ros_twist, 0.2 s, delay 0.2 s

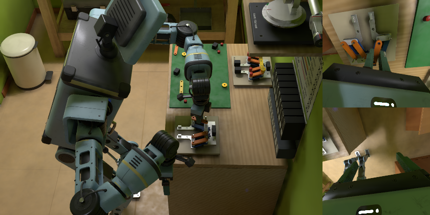R 329 -384 221, 0 0 -100, 0 -100 0, 110. L 448 -6 89, 0 0 -100, 34 94 0, 15. Base. Camera 417 -1182 1563, -7 64 -76, 100 5 -5

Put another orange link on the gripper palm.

right_twist: {linear: {x: 0.000, y: 0.000, z: 0.000}, angular: {x: 0.00, y: 0.00, z: 0.00}}
right_gripper: {position: 0.110}
left_twist: {linear: {x: 0.000, y: 0.000, z: 0.000}, angular: {x: 0.00, y: 0.00, z: 0.00}}
left_gripper: {position: 0.000}
cmd_vel: {linear: {x: 0.000, y: 0.000}, angular: {z: 0.00}}
